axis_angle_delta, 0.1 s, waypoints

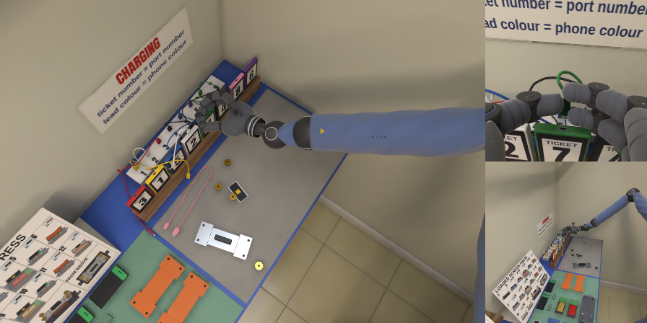R 446 -1129 1025, 71 -65 -29, -68 -73 -2, 0, tips 0 -14 159, 15 5 160, -15 13 161. Base. Camera 427 -610 1880, -8 -35 -94, -98 19 1

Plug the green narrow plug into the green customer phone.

position: -0.5 0.7 -1.0; rotation: 0.87 0.47 0.15 0.4; gripper: 0.0; thumb: 0.0 0.9 -0.5; index: 0.0 -0.6 -0.3; middle: 0.0 -0.8 -0.4
base: 0.0 0.0 0.0
